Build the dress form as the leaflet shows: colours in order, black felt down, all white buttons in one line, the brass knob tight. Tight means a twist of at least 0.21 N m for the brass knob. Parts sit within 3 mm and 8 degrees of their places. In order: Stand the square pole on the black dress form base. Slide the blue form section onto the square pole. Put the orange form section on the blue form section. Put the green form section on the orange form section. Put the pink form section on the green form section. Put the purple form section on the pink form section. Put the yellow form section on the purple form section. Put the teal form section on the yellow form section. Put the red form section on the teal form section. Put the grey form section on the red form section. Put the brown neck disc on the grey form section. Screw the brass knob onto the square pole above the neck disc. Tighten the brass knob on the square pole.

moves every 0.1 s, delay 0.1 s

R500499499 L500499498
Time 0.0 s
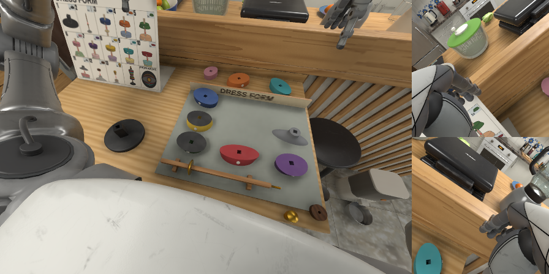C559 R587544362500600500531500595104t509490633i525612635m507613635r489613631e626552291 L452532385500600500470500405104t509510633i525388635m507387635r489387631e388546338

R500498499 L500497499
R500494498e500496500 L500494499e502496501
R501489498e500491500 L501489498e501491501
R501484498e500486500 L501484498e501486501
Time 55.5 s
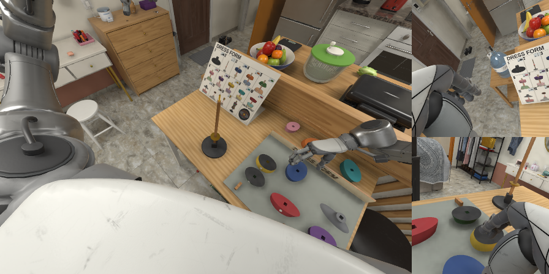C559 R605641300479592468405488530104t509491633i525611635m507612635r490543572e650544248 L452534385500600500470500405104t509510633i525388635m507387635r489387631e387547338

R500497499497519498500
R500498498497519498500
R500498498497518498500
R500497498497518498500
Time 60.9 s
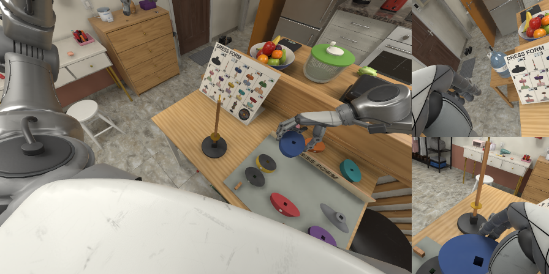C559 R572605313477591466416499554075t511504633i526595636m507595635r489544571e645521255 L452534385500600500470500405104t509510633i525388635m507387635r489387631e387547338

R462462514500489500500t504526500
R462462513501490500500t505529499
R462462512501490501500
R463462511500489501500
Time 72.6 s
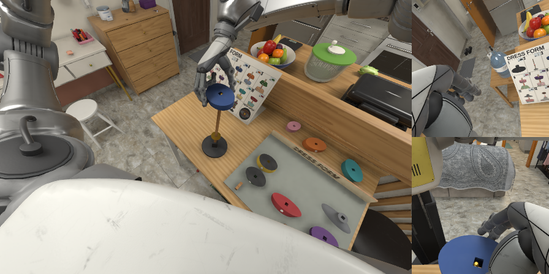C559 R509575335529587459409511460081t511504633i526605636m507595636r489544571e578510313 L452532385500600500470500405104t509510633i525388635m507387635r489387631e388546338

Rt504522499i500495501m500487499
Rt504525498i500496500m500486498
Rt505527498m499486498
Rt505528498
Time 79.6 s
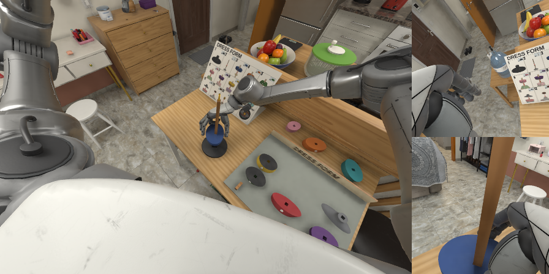C559 R508631335494590456402502518092t510498634i525604636m506609635r489544571e598545311 L452532385500600500470500405104t509510633i525388635m507387635r489387631e388546338

Rt499494499i500502500m500501501
Rt499496499i500502500m501498501
Rt500501500i500503500
hold
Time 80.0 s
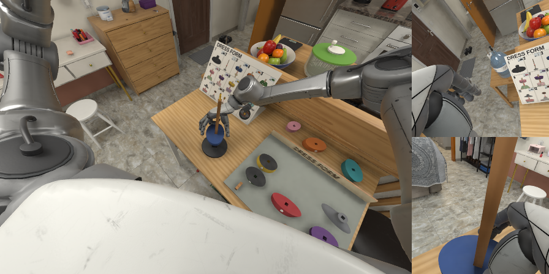C559 R508631335493590456402502518099t509493634i525608636m507609636r489544571e598545311 L452532385500600500470500405104t509510633i525388635m507387635r489387631e388546338

hold
R502489504
R504478511
R506473523
R509474532
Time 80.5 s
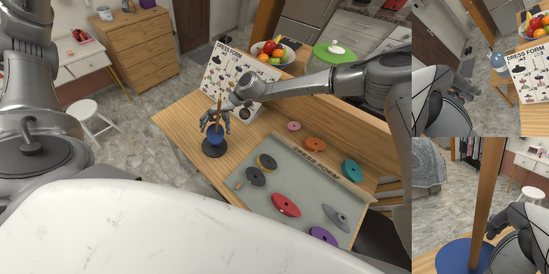C559 R509625339493590456402502518099t509494634i525609636m507609636r489544571e597541312 L452532385500600500470500405104t509510633i525388635m507387635r489387631e388546338

R514478538500502500500
R521484537500505500500
R534494522500510500500
R545502506500515500500
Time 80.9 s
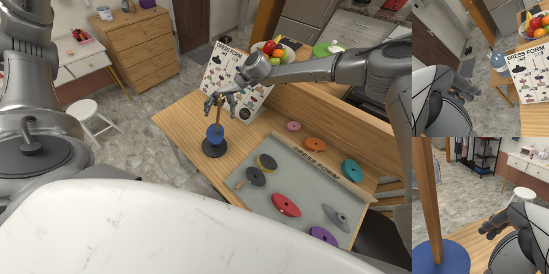C559 R517617354491590457403502524099t509494634i525609636m507609636r489544571e599539311 L452532385500600500470500405104t509510633i525388635m507387635r489387631e388546337

R551507495501517500500
R553508492501518499500
R552509490501518499500
R550508490500518500500
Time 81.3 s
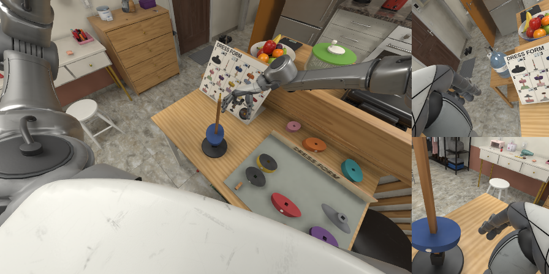C559 R537621354481590461412502548099t509494634i525609636m507609636r489544571e617538299 L452532385500600500470500405104t509510633i525388635m507387635r489387631e387546338

R549507490500517500500
R550507490500517500500
R550507490501517500500
R550508490501518499500
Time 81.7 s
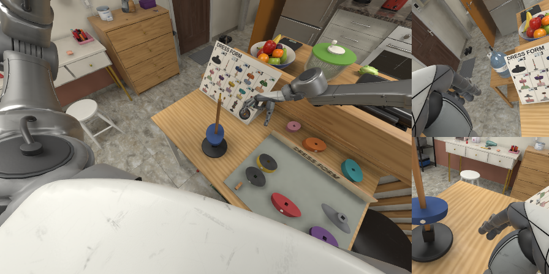C559 R559624350471590468428502569099t509494634i525609636m507609636r489544571e632538283 L452532385500600500470500405104t509510633i525388635m507387635r489387631e388546338

R551509490500518499500
R550510490500517500500
R549510489500517500500
R548508489500518499500
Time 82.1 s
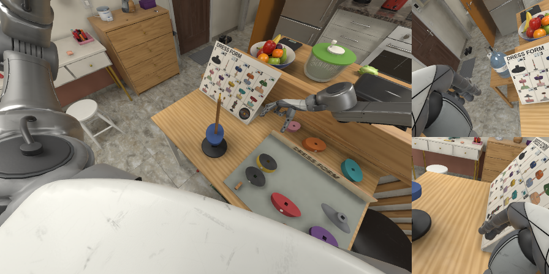C559 R580628347464590477449501586099t509494634i525609636m507609636r489544571e642539268 L452532385500600500470500405104t509510633i525388635m507387635r489387631e387546338

R547508490501518499500
R547509490501517500500
R548508489501517500500
R549507489500518499500
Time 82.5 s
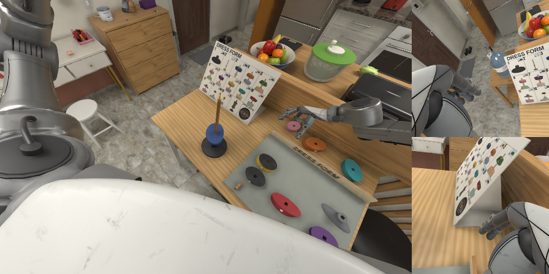C559 R601632344460591488473501596099t509494634i525609636m507609636r489544571e648541253 L452532385500600500470500405104t509510633i525388635m507387635r489387631e387546338

R549507489500518499500
R548507488501518500500
R548508488501518500500
R546509489501517499500
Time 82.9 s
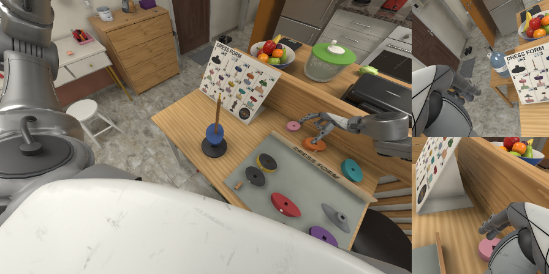C559 R622636339458591500500501600099t509494634i525609636m507609636r489544571e651543241 L452532385500600500470500405104t509510633i525388635m507387635r489387631e387546338

R539508491501515499500
R530505493500512499500
R521503495500509499500
R515502496500506499500
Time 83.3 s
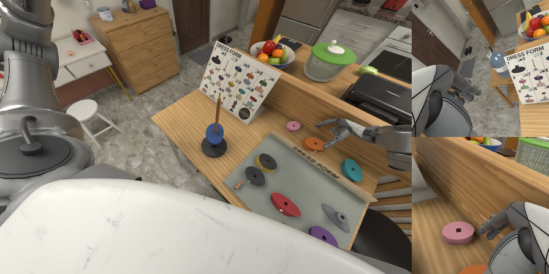C559 R637639337459591508520500598098t509494634i525609636m508607636r489544571e652545235 L452532385500600500470500405104t509510633i525388635m507387635r489387631e387546338

R511501498500504500500m496504499
R509500500500503500500m493508497
R508500501m493508497
R508499501500503501500
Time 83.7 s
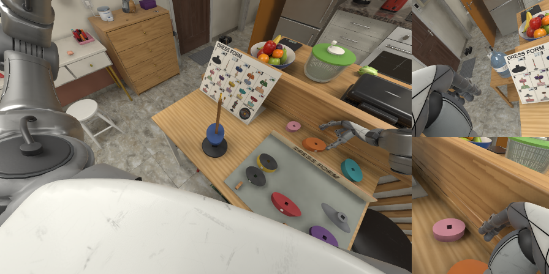C559 R640640336461592510523499597096t509494634i525609636m510603636r489544571e653546234 L452532386500600500470500405104t509510633i525388635m507387635r489387631e388546339

R508499501m493510498
Rm493512498
R508500501t500501500i501499500m497505500
R510509502499505502500i501498500m497504499
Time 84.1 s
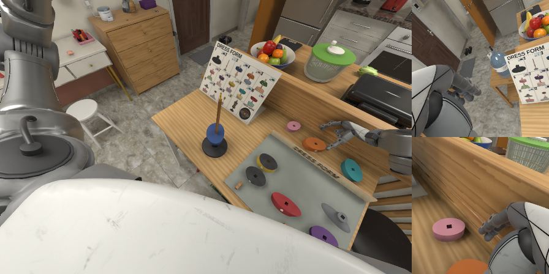C559 R640640336461592510523499597096t509494634i525608636m510604636r489544571e653547234 L452532386500600500470500405104t509510633i525388635m507387635r489387631e389546339

R511519503499506503500t500501500
R510529503m495507498
R509534504498504503500m494510498
R508531504m493512498
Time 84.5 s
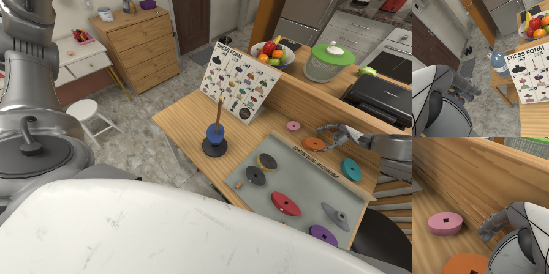C558 R642649337462591513525497597092t509495634i527606636m513599636r489544571e653557235 L452532386500600500470500405104t509510633i525388635m507387635r489387631e389546340

R508525504m491513497
R508518504m490514497
R508515504m489516496
R508511504m488517496
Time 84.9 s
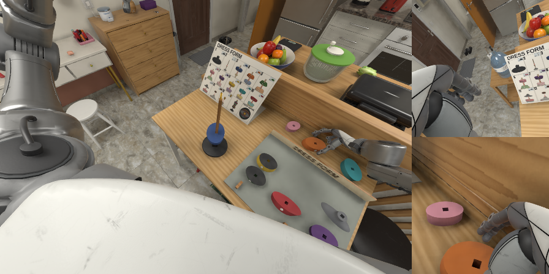C558 R642656337463592515526495596093t509495634i527606636m513601636r489544571e652564234 L452532386500600500470500405104t509510633i525388635m507387635r489387631e389546340

R508509505m487517495
Rm486517495
Ri499500500m485518495
Rm484517495
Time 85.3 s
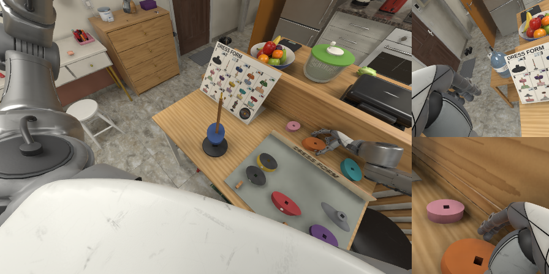C558 R642656337464592515526494596094t509495634i526607636m512604636r489544571e652566234 L452532386500600500470500405104t509510633i525388635m507387635r489387631e390546340

Rm484517495
Rm483517494
R511508507492504507500m483517494
R512510509491504508500m482517494
R512512511490504508500m481517494
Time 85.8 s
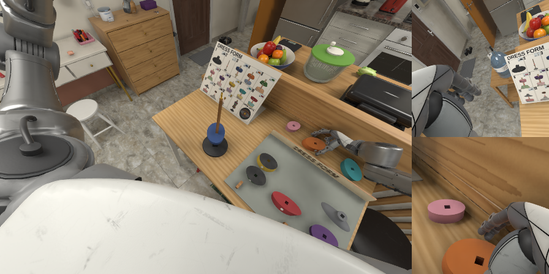C558 R642656338464592515526495597095t509495634i526607636m511605635r489544571e653565235 L453532386501600500470500405104t509510633i525388635m507387635r489387631e390546341

R513512512490504509500
Rm480517493
R513506512
hold
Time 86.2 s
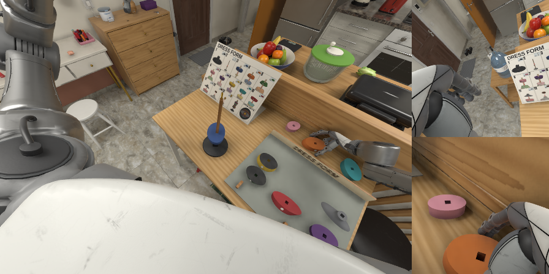C558 R642659337463592512525498597096t509495634i526607636m511606635r489544571e653565237 L453532386501600500470500405104t509510633i525388635m507387635r489387631e391546341

R513505513493505508500
Rm477516493
hold
Rt501508500i499498500m489507498
R512503514t502513500i500493501m496500500
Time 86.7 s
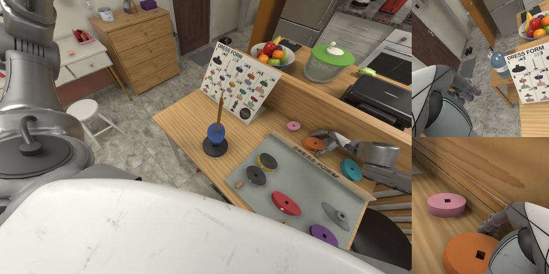C558 R643659337463592512525498597096t510495634i526607636m513607635r489544571e653565237 L453532386501600500470500405104t509510633i525388635m507387635r489387631e391546341

Rt502514500
Ri499494500
Rt501508500i498497500
Rt502512499i498498499
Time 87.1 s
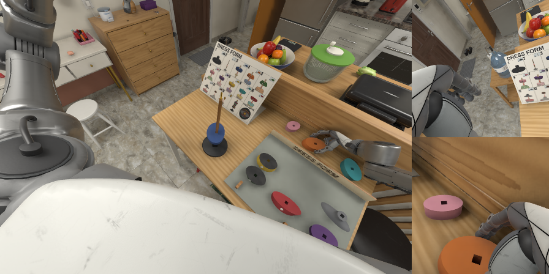C558 R643659338462592513527498596075t511505634i527596637m515596637r489544571e652565238 L453532386500600500470500405104t509510633i525388635m507387635r489387631e390546341

Ri498498499m496507499
Ri498498499
Ri498496499m496506499
hold
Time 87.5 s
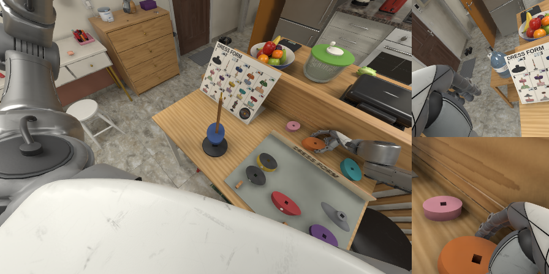C558 R643658338461591513528499596073t511506633i528594636m516596638r489544571e652564238 L452532386500600500470500405104t509510633i525388635m507387635r489387631e390546341

Rt502511500
hold
Ri496497500
R507506508i494494500
R505505506i494492500
R502504503i494490499
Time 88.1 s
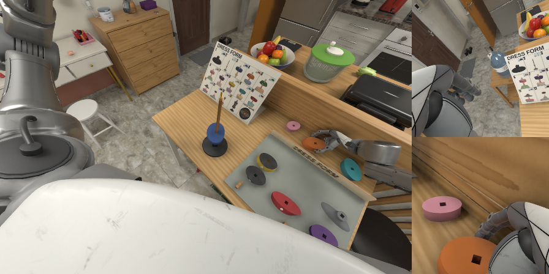C558 R643658338461591513528499596073t511506633i527593636m516596638r489544571e652564238 L452532386500600500470500405104t509510633i525388635m507387635r489387631e390546341

R499501500i494489499m498504499
R497499498i494488499
R496496496
R496494495
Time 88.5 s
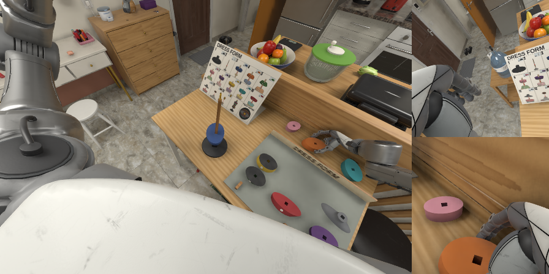C559 R640657336459591510529502596074t511506633i523593635m512597638r489544571e651560236 L452533386500600499470499405104t509510633i525388635m507387635r489387631e388546339

R496495496i503496500
R497496497i505494500
Ri505492500m501500500
Ri503487500
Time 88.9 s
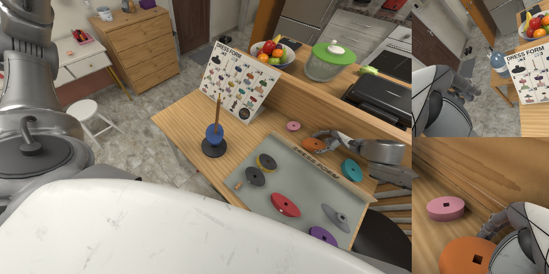C559 R639656334457590508529505595074t512507633i527595635m513600637r489544571e651558236 L452532385500600500470500405104t509510633i525388635m507387635r489387631e387546338

Ri499486500
Ri495486499
R498499500
hold
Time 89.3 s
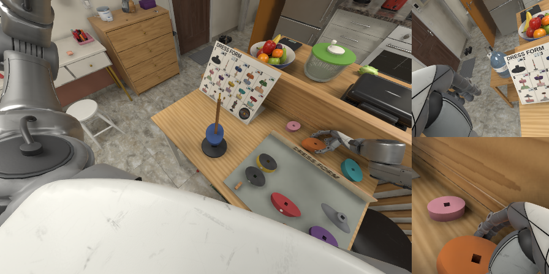C559 R639656334457590508529506595074t511506633i527593635m513600637r489544571e651558237 L452532385500600500470500405104t509510633i525388635m507387635r489387631e387546338

R498499500
hold
hold
hold
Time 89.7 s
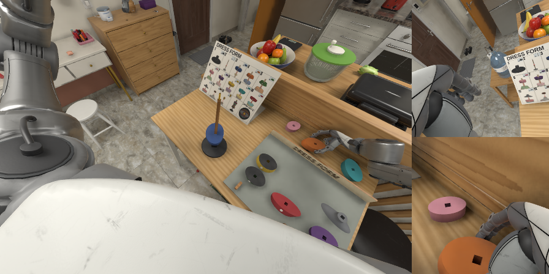C559 R638656335457590508529506595075t511506633i525593635m513600637r489544571e651558237 L452532385500600500470500405104t509510633i525388635m507387635r489387631e387546338

R497487496501499499500
R495473493502498498500
R491461491503497498500
R486455491503495498500
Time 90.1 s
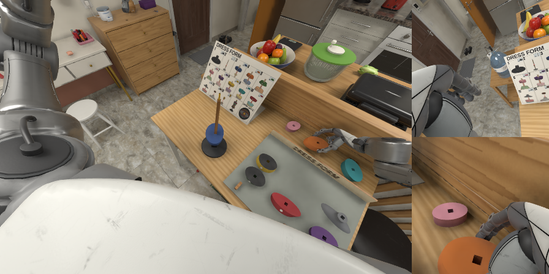C559 R636647333459591509527502596075t511506633i525593635m513600637r489544571e652550232 L452532385500600500470500405104t509510633i525388635m507387635r489387631e387546338

R477455494502490498500
R470458498502486499500
R464464501501483500500
R461468502500481501500
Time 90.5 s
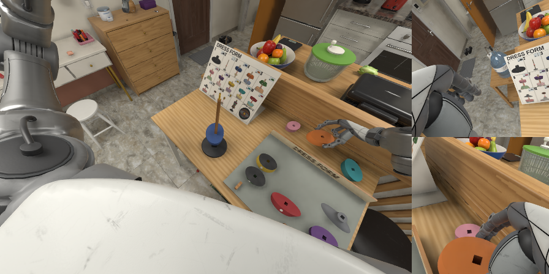C559 R625629332460591505509498600075t511506633i525593635m512600637r489544571e652536232 L452532385500600500470500405104t509510633i525388635m507387635r489387631e387546338

R460470502500481501500
R459470502500481501500
R459470502500481500500
R459471503500481500500
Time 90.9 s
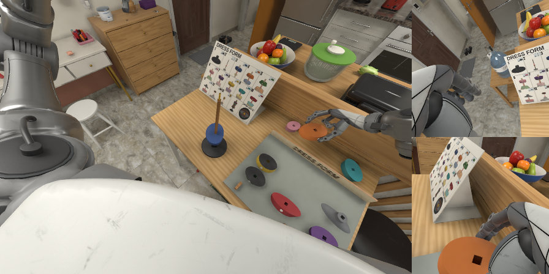C559 R608617332460591495482498598075t511506633i525593635m512600637r489544571e650527238 L452532385500600500470500405104t509510633i525388635m507387635r489387631e387546338

R458471503500481501500e494490522
R458472504500481501500
R459472504500482500500
R458470504500481500500
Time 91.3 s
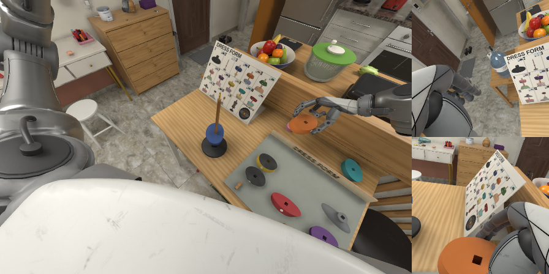C559 R590605333463591484456497590075t511506633i525593635m512600637r489544571e647521247 L452532385500600500470500405104t509510633i525388635m507387635r489387631e387546338

R458470502500481501500
R459470501500482501500
R460471502500482500500
R460471502501482500500
